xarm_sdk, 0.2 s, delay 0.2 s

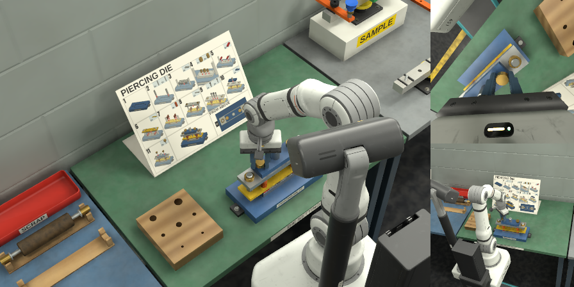R 373 13 153, 0 0 -100, 56 83 0, 27. Base. Camera -519 674 1556, 56 -33 -76, -55 -83 -5
arm.set_servo_cartesian([372.8, 13.2, 152.7, -179.9, 0.1, 146.3])
arm.set_gripper_position(207)
base.move(0.0, 0.0, 0.0)

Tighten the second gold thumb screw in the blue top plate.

arm.set_servo_cartesian([372.8, 13.2, 152.7, -179.9, 0.1, 91.6])
arm.set_gripper_position(144)
base.move(-0.1, 0.0, 0.0)
